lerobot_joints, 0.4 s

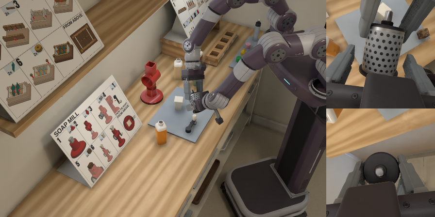R joints 1 34 39 76 61 41 18, 513 -72 221, 13 57 -81, -92 -23 -31, 59. L joints -8 41 38 70 70 45 -135, 508 -23 211, 6 -68 -73, -100 -9 0, 88. Torso joints 908. Base. Camera 990 1021 1307, -21 -68 -70, -95 30 -1
{"right_j1.pos": 1.3, "right_j2.pos": 34.0, "right_j3.pos": 38.6, "right_j4.pos": 76.2, "right_j5.pos": 61.1, "right_j6.pos": 40.9, "right_j7.pos": 18.3, "right_grip.pos": 63, "left_j1.pos": -8.0, "left_j2.pos": 40.6, "left_j3.pos": 38.0, "left_j4.pos": 70.4, "left_j5.pos": 70.0, "left_j6.pos": 44.9, "left_j7.pos": -134.8, "left_grip.pos": 93, "t1.pos": 908.4, "forward.pos": 0.0, "left.pos": 0.0, "turn_left.pos": 0.0}

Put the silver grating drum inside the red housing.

{"right_j1.pos": 1.4, "right_j2.pos": 34.0, "right_j3.pos": 38.7, "right_j4.pos": 76.2, "right_j5.pos": 61.3, "right_j6.pos": 40.9, "right_j7.pos": 18.1, "right_grip.pos": 52, "left_j1.pos": -8.9, "left_j2.pos": 41.8, "left_j3.pos": 38.3, "left_j4.pos": 69.3, "left_j5.pos": 71.2, "left_j6.pos": 44.2, "left_j7.pos": -135.3, "left_grip.pos": 93, "t1.pos": 908.5, "forward.pos": 0.0, "left.pos": 0.0, "turn_left.pos": 0.0}
